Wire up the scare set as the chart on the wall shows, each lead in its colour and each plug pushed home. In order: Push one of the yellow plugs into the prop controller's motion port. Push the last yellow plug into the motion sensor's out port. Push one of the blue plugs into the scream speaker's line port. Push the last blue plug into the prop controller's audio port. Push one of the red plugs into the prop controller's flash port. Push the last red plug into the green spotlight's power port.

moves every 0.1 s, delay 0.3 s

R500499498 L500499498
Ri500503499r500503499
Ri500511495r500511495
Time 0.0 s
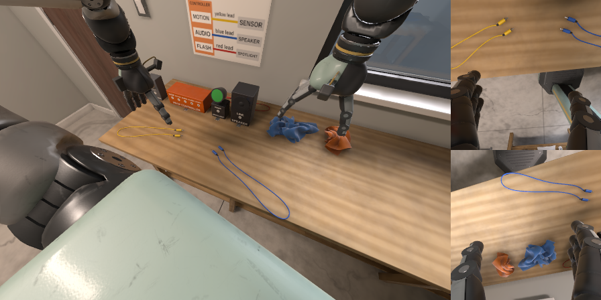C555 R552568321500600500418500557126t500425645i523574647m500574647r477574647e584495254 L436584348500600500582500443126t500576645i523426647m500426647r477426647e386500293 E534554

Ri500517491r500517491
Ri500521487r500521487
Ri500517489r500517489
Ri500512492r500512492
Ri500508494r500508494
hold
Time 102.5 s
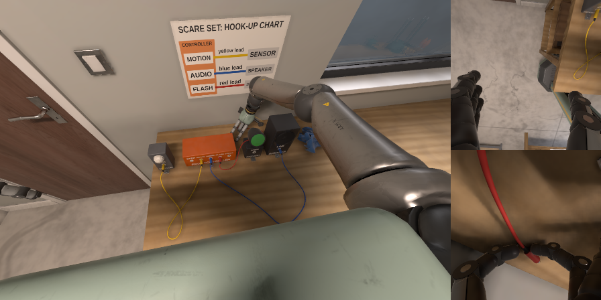C556 R522668401479598506445494416013t500483629i523602629m500513631r477603629e556567329 L370585273500600500599500517126t500576645i523426647m500426647r477426647e373500198 E490555

Rt500504500m500494500
Rt500504500
Rt500503498i500500501m500495497
Rt500511492i500497503m500482487r500495504
Rt500516489i500494505m500475480r500494505
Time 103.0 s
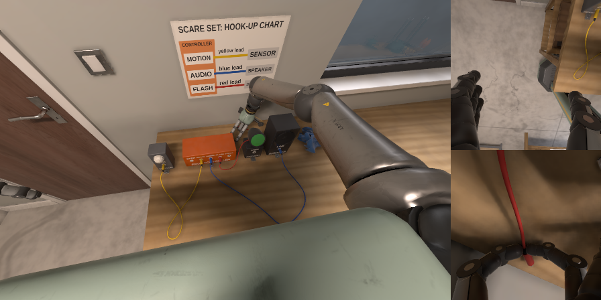C556 R522668401479598506445494416002t500487630i523602629m500507631r477603629e556567329 L370585273500600500599500517126t500576645i523426647m500426647r477426647e373500198 E490555

Rt500515490i500494505m500477482r500494505
Rt500515490i500494505m500477482r500494505
Rt500513492i500494505m500479485r500494505
R501492498t500511494i500494505m500482488r500493505
R502482498500501501500t500508495i500494505m500485491
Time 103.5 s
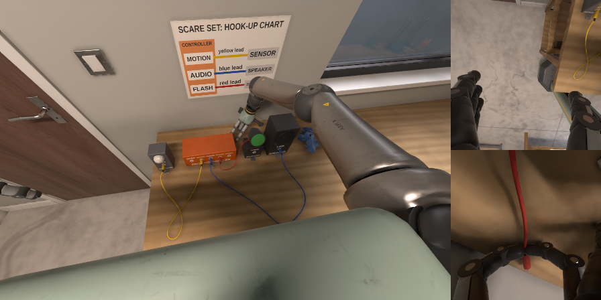C556 R522668401479598506445494416000t500489628i523597633m500505631r477597634e556567329 L370585272500600500599500517126t500576645i523426647m500426647r477426647e373500198 E490555

R502468498500502501500t500506496i500498501m500489493r500498501
R501455498500503500500t500504498i500502498m500493496r500499500
R496451493499504500500i500504497r500502499e513468502
R490452487499505500500t500504498i500502498r500503498
R480461479500506501500i500501499r500504497
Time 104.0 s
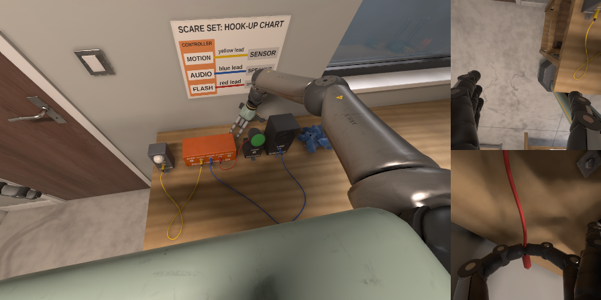C556 R522658401479597507444493418000t500489629i523591639m500506631r477590639e561562330 L370585272500600500599500517126t500576645i523426647m500426647r477426647e373500198 E490555

R471472471500508501500i500501499r500503497
R466481466500510501500r500503498
R464486464500510501500i500502499r500503498
R468490460500511501500
R476492455500511500500i500501499e506499499
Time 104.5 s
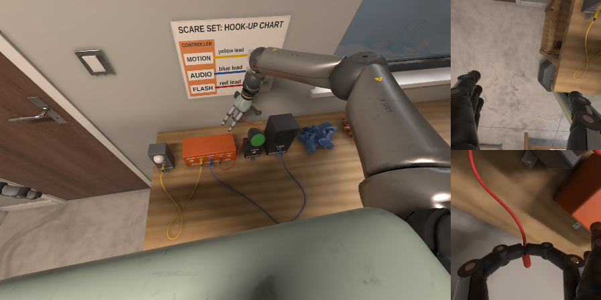C556 R511638391479597510434493425000t500488629i523594636m500506632r477593636e571549329 L370585273500600500599500517126t500576645i523426647m500426647r477426647e373500198 E490555

R488495452500511500500m500492495e513498497
R497497449500511501500t500505497m500491495e518499495
R504500447500511501500t500506497i500499501m500491494r500499501
R506499448500510501500m500490493r500498501
R509503448500510500500
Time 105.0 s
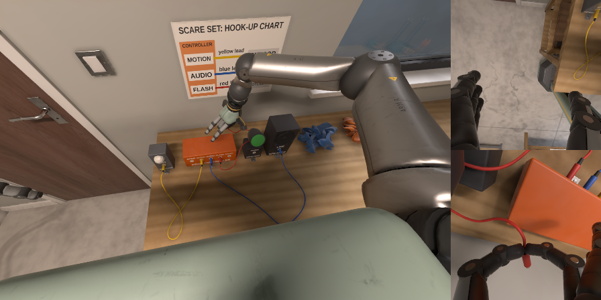C556 R499633368481597515420493440000t500488629i523596635m500506632r477596635e576547328 L370585273501600500599499517126t500576645i523426647m500426647r477426647e373500199 E490555

R512506449500511500500t500507496i500498501m500488492r500498501e508494497
R519511452500510500500e510494496
R528515457501509500500t500508495i500498501m500487491r500499501e516502494
R536521463500509500500e523512491
R539523470500509500500t500509494i500498501m500485490r500498502e527515489
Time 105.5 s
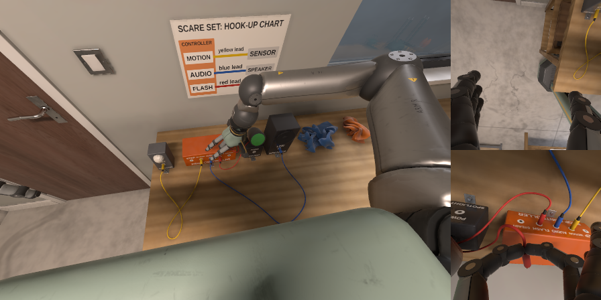C556 R503635340484597520410493457000t500489629i523594636m500506632r477593636e584547325 L370584273500600500599500517126t500576645i523426647m500426647r477426647e373500199 E490555

R541527481500509499500i500498502r500498502e529518486
R541529493500509499500t500510494i500496503m500484489r500496503e532518482
R538529506500508500500i500494504r500495503e535520477
R536528517500507500500i500494504e533520475
R526521523500505500500i500494503r500495503e521512483
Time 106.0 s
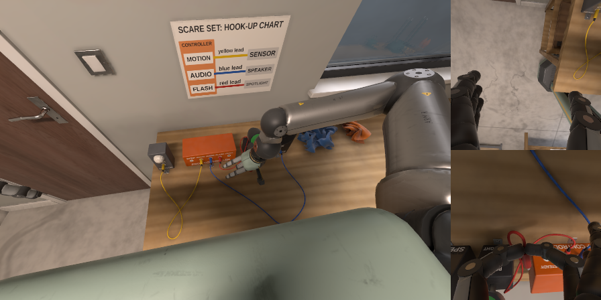C556 R522648325488596523404495473000t500489629i523592637m500506632r477592638e597553320 L370585273500600500599500517126t500576645i523426647m500426647r477426647e372500199 E490555

R513512523501503500500t500507496i500496502m500487492r500495502e508504494
R504505515t500505497i500499500m500491495r500497501
R500501505t500504498i500504498m500493496r500502498
Ri500507496r500507496
R500499499i500507496r500507496
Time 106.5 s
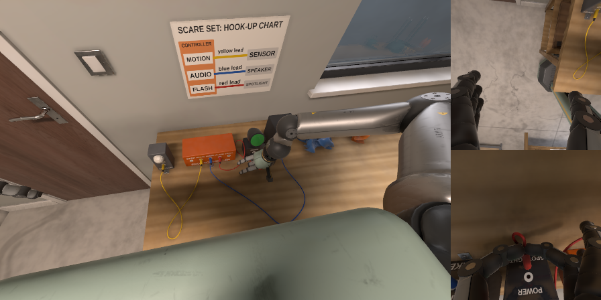C556 R535659335490596525402495483000t500489629i523584642m500506632r477584642e609560310 L370585273500600500599500517126t500576645i523426647m500426647r477426647e372500199 E490555

Rt500505497m500492495
Ri500501499m500491494r500501499
hold
Rt500506496i500498501m500489493r500498501
Rt500507496i500497502r500498502
R500499500i500497502m500488492r500497502
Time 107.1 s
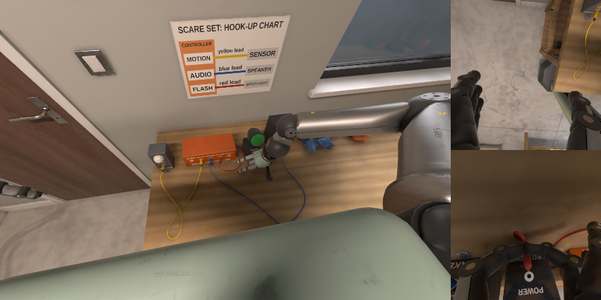C556 R535660336491596525402495483000t500489629i523591638m500506632r477590638e609561310 L370585273500600500599500517126t500576645i523426647m500426647r477426647e372500199 E490555

Rt500508495i500496502m500487491r500496503
Ri500496502m500486491r500496502
R500499500t500509495i500496502m500485490r500496502
R499498505t500509494i500496502m500485489r500496502
R499498509t500510494i500496502m500484489r500496502
R499499509
R500501507i500496502r500496502
